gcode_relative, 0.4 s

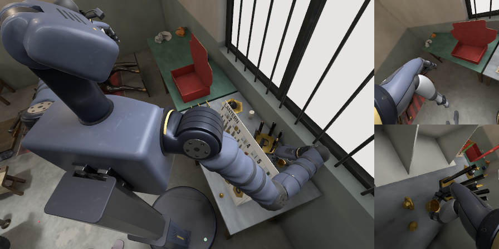R 283 -570 837, 4 -11 -99, 51 86 -7, 31, tips 15 22 124, 24 69 126, 6 68 126, -10 40 62, -21 40 56. L 511 242 1351, 0 0 -100, -100 0 0, 96, tips 15 12 123, 21 -106 124, 4 -106 125, -13 -107 122, -28 -104 102. Base. Camera -163 -286 1733, 57 22 -79, 18 -97 -14

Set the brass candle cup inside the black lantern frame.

T1 G91 G1 X-0.6 Y-0.2 Z80.0 A0.0 B0.0 C0.0 S16.1
T1 M100 (thumb) 0.2 4.2 -0.8
T1 M100 (index) -0.1 -3.0 -0.5
T1 M100 (middle) 0.1 -1.5 0.0
T1 M100 (ring) 0.1 1.0 -3.1
T1 M100 (little) -0.6 -0.3 -2.6
